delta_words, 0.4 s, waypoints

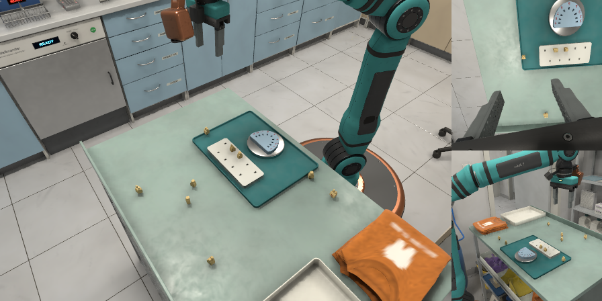R -48 401 767, -1 100 -1, 71 0 -70, 66. Camera 732, -1 72 69, 100 1 0

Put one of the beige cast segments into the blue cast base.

R right 23 down 50 near 27 tipnear 12 ccw 24 tipleft 8 close 33
